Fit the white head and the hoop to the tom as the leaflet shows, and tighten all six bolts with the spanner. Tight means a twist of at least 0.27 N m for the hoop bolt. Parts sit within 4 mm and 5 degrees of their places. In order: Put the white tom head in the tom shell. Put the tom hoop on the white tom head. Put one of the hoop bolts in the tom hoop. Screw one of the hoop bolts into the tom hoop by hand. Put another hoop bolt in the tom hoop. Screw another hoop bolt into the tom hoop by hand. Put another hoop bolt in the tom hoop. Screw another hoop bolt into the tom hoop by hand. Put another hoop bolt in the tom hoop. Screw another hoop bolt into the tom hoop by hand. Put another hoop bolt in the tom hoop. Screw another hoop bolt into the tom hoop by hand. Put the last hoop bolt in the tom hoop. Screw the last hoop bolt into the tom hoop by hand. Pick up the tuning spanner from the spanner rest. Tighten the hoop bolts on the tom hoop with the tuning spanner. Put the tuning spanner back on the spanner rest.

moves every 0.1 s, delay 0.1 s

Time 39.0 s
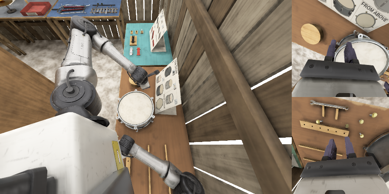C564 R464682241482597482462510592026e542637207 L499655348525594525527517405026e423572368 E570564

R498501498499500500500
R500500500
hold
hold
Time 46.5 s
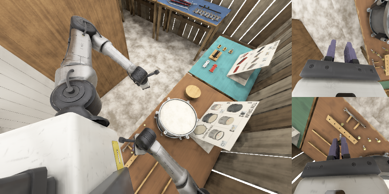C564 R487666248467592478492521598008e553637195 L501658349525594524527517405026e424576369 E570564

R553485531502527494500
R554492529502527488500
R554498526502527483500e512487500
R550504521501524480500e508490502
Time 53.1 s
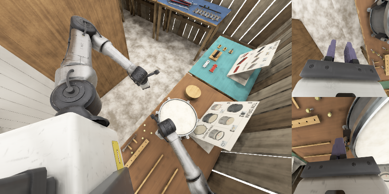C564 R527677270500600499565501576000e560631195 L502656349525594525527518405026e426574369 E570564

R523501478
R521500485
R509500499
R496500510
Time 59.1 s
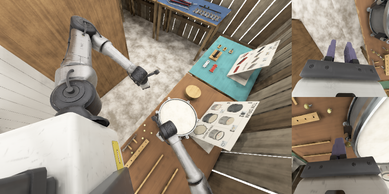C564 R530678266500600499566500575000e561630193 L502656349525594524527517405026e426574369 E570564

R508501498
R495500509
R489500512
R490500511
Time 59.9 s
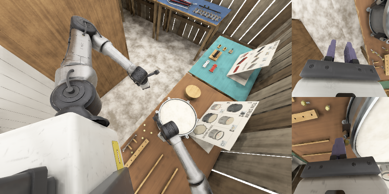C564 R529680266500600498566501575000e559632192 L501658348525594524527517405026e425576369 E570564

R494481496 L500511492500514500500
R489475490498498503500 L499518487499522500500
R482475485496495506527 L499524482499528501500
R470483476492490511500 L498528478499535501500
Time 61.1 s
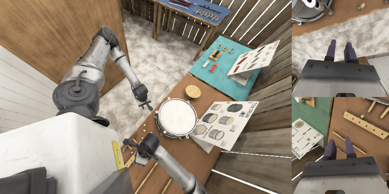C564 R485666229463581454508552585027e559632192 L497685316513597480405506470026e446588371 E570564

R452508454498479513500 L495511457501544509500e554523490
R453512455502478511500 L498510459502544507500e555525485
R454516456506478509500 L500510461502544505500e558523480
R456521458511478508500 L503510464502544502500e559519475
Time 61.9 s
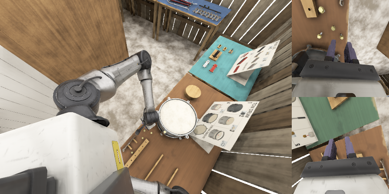C564 R446681192478584451442530576027e535651191 L499695283482598495448495586026e491607356 E570564

R477520477517486502500e478510497 L519510478499541491500e523512477
R482515484512490502500e481511484 L517509482498535491500
R489510489507494501500e485511476 L516507485498528492500e513506486
R495505495e492507482 L512505490498521494500e502508493
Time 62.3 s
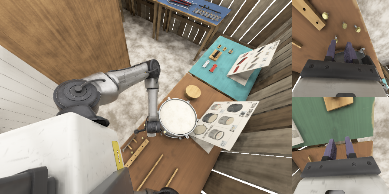C564 R436689183483593466427512568027e525656189 L507699274494600500502500600026e503612345 E570564

R498501498501499500500 L507503493499514496500e500507496
R500500501501500500500
L501500499500502499500
hold
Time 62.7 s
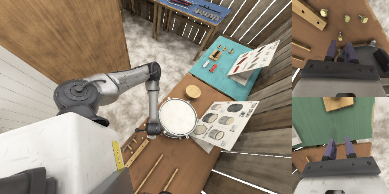C564 R436689182484593468427510567027e523658184 L510700272499600500520500598026e505614343 E570564

hold
L501509500500503500500
L501518500500506500500
L501519500499506500500
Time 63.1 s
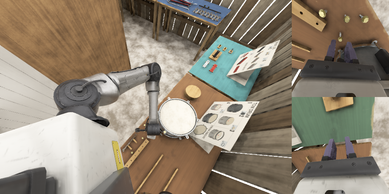C564 R436689182483593468427510567027e523658184 L510703272499600500523500597026e505614342 E570564

L500515501499504500500
L500512501500502500500
L500510500
L500506500
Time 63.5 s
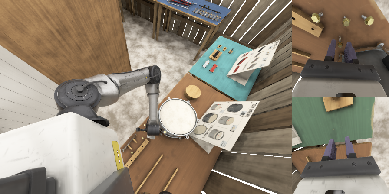C564 R436689182483593468427510567027e523658184 L511709272499600500528501596026e505617340 E570564

hold
hold
L500500499500500500473
hold
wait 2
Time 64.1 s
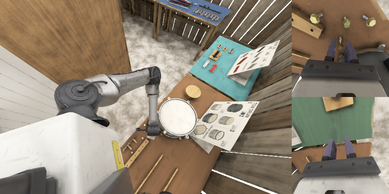C564 R436689182483593468427510567027e523658184 L510710272499600500528501596026e505618339 E570564

hold
hold
hold
hold
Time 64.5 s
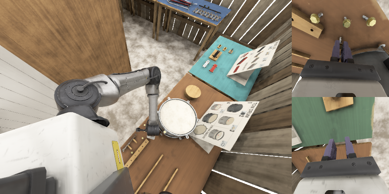C564 R436689182483593468427510567027e523658184 L510710272499600500528501596008e505618339 E570564

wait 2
L500491500
L500481500
R500500500 L501476501
L501475501500499501500
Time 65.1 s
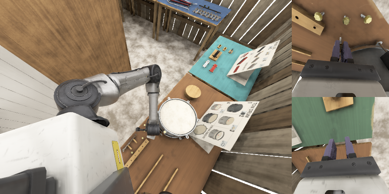C564 R436689182483593468427510567027e523658184 L511705272499600500528501596008e505616341 E570564

L501469501501494502500
L503463502501487504500
L506461504502475507500
L508460506503464510500
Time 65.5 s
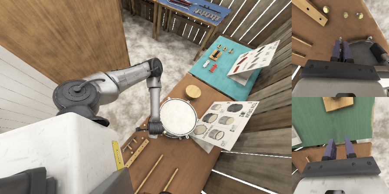C564 R436689182483593468427510567027e523658184 L511690272494600500514501599008e506609344 E570564

L509458505504458512500
L510458505504456512500e497481511
L513460505504456512500
L517463505504456511500
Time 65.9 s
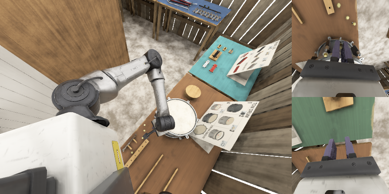C564 R436690182484593468427510567027e523658184 L515672275478598497454493588008e504602350 E570564

L521468505505455511500
L526473505505455510500
L532479505506455508500
L536485506507455508500e503491501
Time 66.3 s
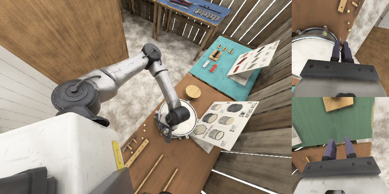C564 R436690182484593468427510567027e523658184 L525659277469594485411477540008e503596353 E570564

L541490506507455507500e507491498
L545493506507456506500
L548497506508456506500
L551500507509455506500
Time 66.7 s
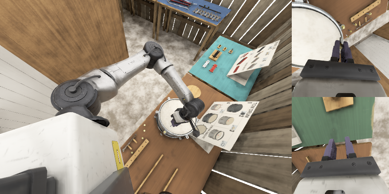C564 R436690182484593468427510567027e523658184 L543655280472593475410466474008e505593352 E570564

L551502507510455505500
L549503507510456505500
L546503507509456504500
L543503507509456504500
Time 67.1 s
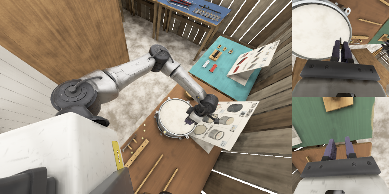C564 R436690182484593468427510567027e523658184 L565656282481594473451467419008e512593346 E570564

L538504507510456504500
L534505506510456503500
L528506506510456503500e512495488
L524507506510456503500e510496489
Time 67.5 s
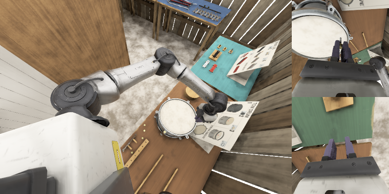C564 R436690182484593468427510567027e523658184 L581657285492597478514479403008e518593340 E570564

L520507506510455502500e508496491
L515508507510455502500
L512508507510455502500
L510509506509457502500
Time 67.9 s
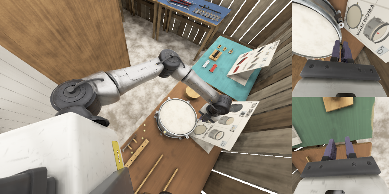C564 R436690182484593468427510567027e523658184 L589661288500599490573493432008e523591336 E570564

L509511504508462502500
L507512504507470501500
L504514502504482500500
L501514502502492500500
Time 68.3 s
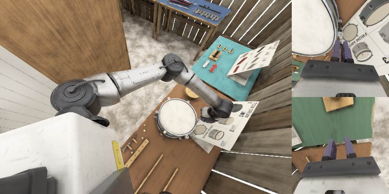C564 R436690182484593468427510567027e523658184 L593666290500600501597500476008e526593331 E570564

L500509501
L500503500500500500500
hold
hold
L500501500
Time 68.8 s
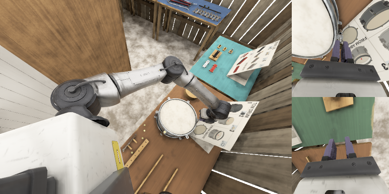C564 R436690182483593468427510567027e523658184 L593669290500600502598500480008e526595329 E570564

L500502499
L500503498
L500503499
L499504500
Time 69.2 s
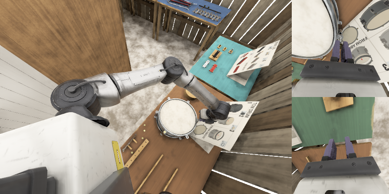C564 R436690182483593468427510567027e523658184 L593670290500600502598501480008e526595329 E570564

L499504500
L500505500
L501505500
L500505500
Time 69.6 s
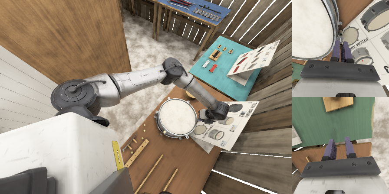C564 R436690182483593468427510567027e523658184 L593672290500600502598500480008e526596328 E570564

L500505500
L500505499
L500505499
L499505500
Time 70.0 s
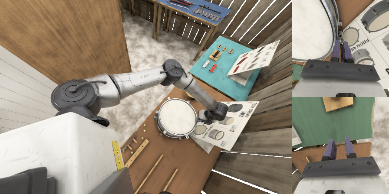C564 R436690182483593468427510567027e523658184 L593674289500600502598501480008e526598328 E570564

L500505500
L500504500
L500505500
L500504501500500500514
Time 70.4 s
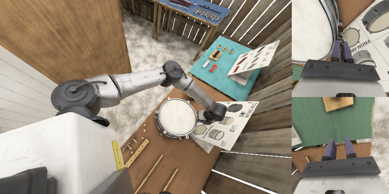C564 R436690182484593468427510567027e523658184 L593676289500600502598500479008e526599327 E570564

L500502500500500500509
hold
hold
hold
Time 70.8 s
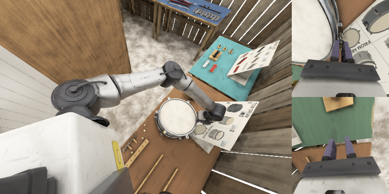C564 R436690182483593468427510567027e523658184 L593677289500600502598500479015e526599327 E570564

hold
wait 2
L504499501500500500482
L509498502
L514499505
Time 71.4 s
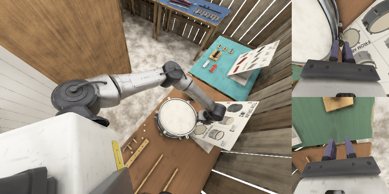C564 R436690182483593468427510567027e523658184 L593677290500600502598501479008e527599326 E570564

L516502508
L510506506
L503510502
L497508500500500500500
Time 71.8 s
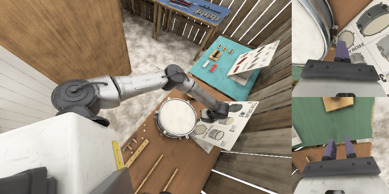C564 R436690182484593468427510567027e523658184 L599678292500600501598501480000e529600322 E570564

L494504499
L494501493
L495500483
L493501476
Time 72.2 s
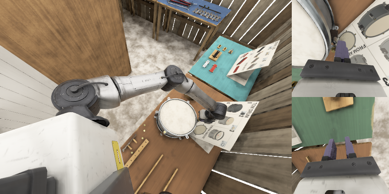C564 R436690182484593468427510567027e523658184 L597680291500600502598500480000e528602322 E570564

L493501476
L498500485
L503500495
L508500517
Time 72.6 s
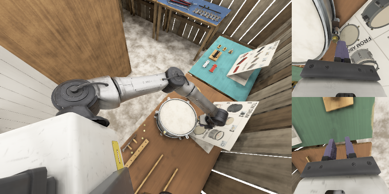C564 R436690182483593468427510567027e523658184 L596680283500600502598500479000e529602320 E570564

L508500532
L502500527
L496500508
L494500492
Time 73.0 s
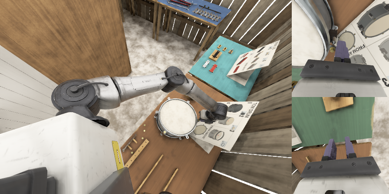C564 R436690182484593468427510567027e523658184 L598680292500600501598501480000e528602321 E570564

L495500484
L495500485
hold
hold
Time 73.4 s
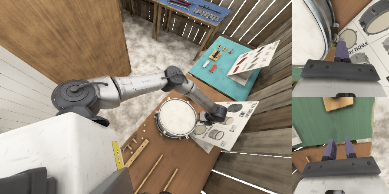C564 R436690182484593468427510567027e523658184 L597680288500600502598500480000e528602321 E570564

hold
L496500490
L495500482
L498500483
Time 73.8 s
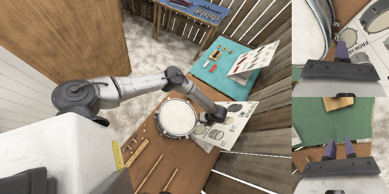C564 R436690182484593468427510567027e523658184 L596680287500600502598500480000e528602321 E570564

L503500495
L507500516
L507500531
L502500526
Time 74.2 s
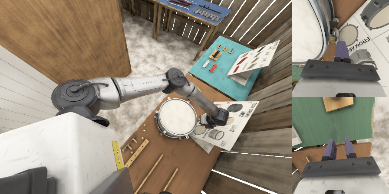C564 R436690182484593468427510567027e523658184 L597680286500600501598501479000e529602319 E570564

L497500509
L495500492
L494500482
L493500476e505497494
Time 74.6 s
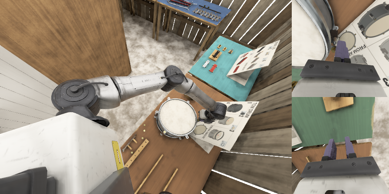C564 R436690182484593468427510567027e523658184 L597680291500600502598500480000e528602322 E570564

L494500476
L498500484
L503501495
L507500517
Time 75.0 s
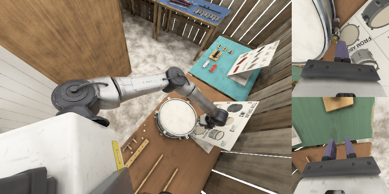C564 R436690182483593468427510567027e523658184 L596680283500600502598500479000e530601319 E570564

L508500532
L503500527
L497500508
L494500491
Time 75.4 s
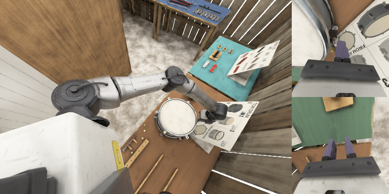C564 R436690182484593468427510567027e523658184 L598680292500600502598501480000e529602321 E570564

L495500483
L494500476
L494500476
L498500484
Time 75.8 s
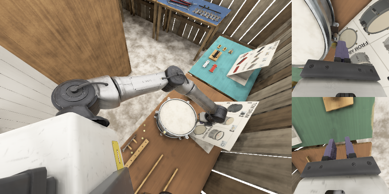C564 R436690182484593468427510567027e523658184 L596680287500600502598500480000e529602321 E570564

L503501496
L507500517
L508500532
L503500527
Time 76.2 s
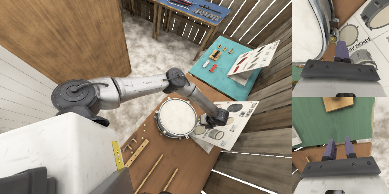C564 R436690182484593468427510567027e523658184 L597680285500600501598501479000e530602319 E570564

L497500508
L494500492
L495500483
L493500476
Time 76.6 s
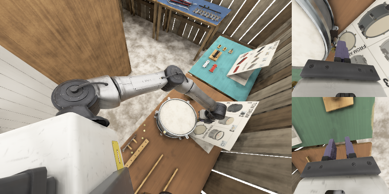C564 R436690182484593468427510567027e523658184 L597680291500600502598500480000e528602322 E570564

L493500476
L498500484
L502499495
L507499516
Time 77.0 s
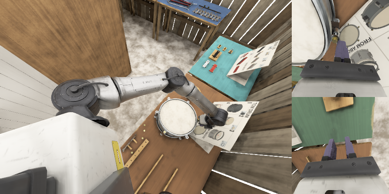C564 R436690182483593468427510567027e523658184 L596680283500600502598500479000e529602319 E570564

L508499531
L503499526
L497500509
L494501492
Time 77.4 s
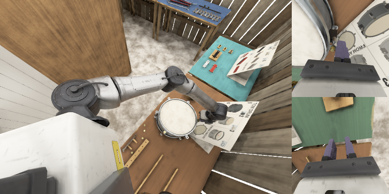C564 R436690182484593468427510567027e523658184 L598680292500600501598501480000e528602321 E570564

L494501482
L493501476
L494501477
L498501485
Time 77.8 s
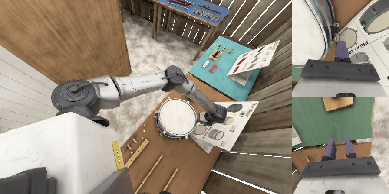C564 R436690182484593468427510567027e523658184 L596680287500600502598500480000e529602321 E570564

L503500495
L507500516
L508500532
L502500527
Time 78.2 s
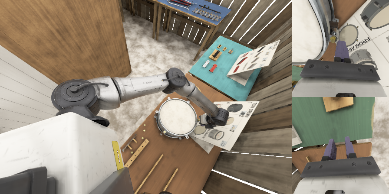C564 R436690182484593468427510567027e523658184 L597680286500600502598501479000e529602319 E570564

L497500508
L495501491
L495501484
L495501485
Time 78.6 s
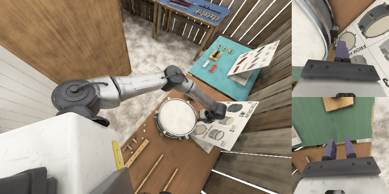C564 R436690182484593468427510567027e523658184 L597680292500600502598500480000e528602322 E570564

hold
hold
hold
L496501490
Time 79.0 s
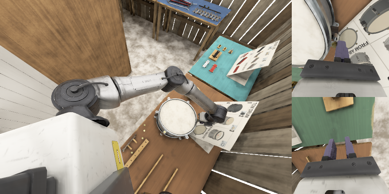C564 R436690182484593468427510567027e523658184 L597680288500600502598500479000e528602321 E570564

L495501482
L497501483
L502500495
L507500517
